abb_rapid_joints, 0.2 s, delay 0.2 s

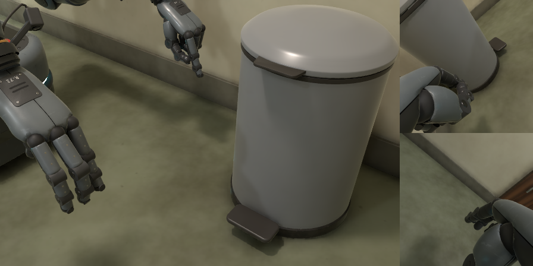R joints 51 44 -44 97 -142 78 -128, 602 -71 278, 0 0 -100, 100 0 0, 96, tips 17 -13 122, 29 106 123, 6 107 125, -18 107 121. L joints -17 25 6 130 24 -75 7, 442 364 207, 0 0 -100, -100 0 0, 0, tips 35 -77 94, 29 -106 123, 6 -40 64, -13 -38 59. Torso joints 6. Camera 989 -277 630, -49 64 -59, 79 61 1
T_ROB_R: MoveAbsJ [50.8,43.9,-44.3,97.0,-142.0,78.3,-128.3], vmax, fine, tool0;
T_ROB_R: g_MoveTo 96.0;
T_ROB_R: Set_thumb [16.8,-12.6,122.0];
T_ROB_R: Set_index [29.1,105.9,123.5];
T_ROB_R: Set_middle [5.6,106.9,124.6];
T_ROB_R: Set_ring [-18.0,106.8,121.1];
T_ROB_L: MoveAbsJ [-17.3,25.2,6.4,130.0,24.3,-75.2,7.2], vmax, fine, tool0;
T_ROB_L: g_MoveTo 0.0;
T_ROB_L: Set_thumb [35.5,-77.3,94.4];
T_ROB_L: Set_index [29.1,-106.2,123.3];
T_ROB_L: Set_middle [5.6,-40.2,64.4];
T_ROB_L: Set_ring [-13.1,-38.0,59.0];
Set_torso [6.3];

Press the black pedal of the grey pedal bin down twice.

T_ROB_R: MoveAbsJ [50.8,44.0,-44.4,97.0,-141.9,78.3,-128.2], vmax, fine, tool0;
T_ROB_L: MoveAbsJ [-17.4,25.3,6.3,130.0,24.3,-75.2,7.3], vmax, fine, tool0;
T_ROB_L: Set_thumb [35.3,-77.3,94.5];
T_ROB_L: Set_index [29.2,-110.0,120.5];
T_ROB_L: Set_middle [5.6,-40.1,65.0];
T_ROB_L: Set_ring [-12.9,-38.1,58.9];
Set_torso [4.7];
